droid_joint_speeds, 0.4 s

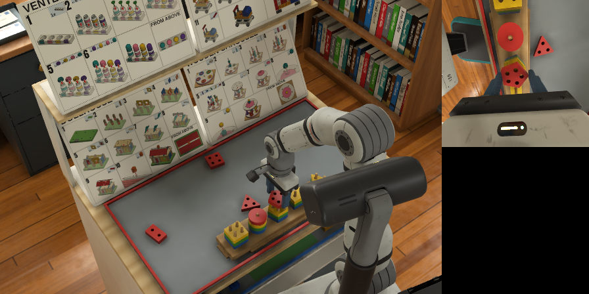R joints -9 8 133 0 39 -94, 410 53 953, 0 0 -100, 98 21 0, 56. Torso joints 480. Base. Camera -503 559 2299, 63 -24 -74, -38 -92 -3

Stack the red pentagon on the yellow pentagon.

[0.01, 0.09, 0.03, 0.00, -0.12, 0.02, 0.53, 0.000, 0.000, 0.000, 0.000]
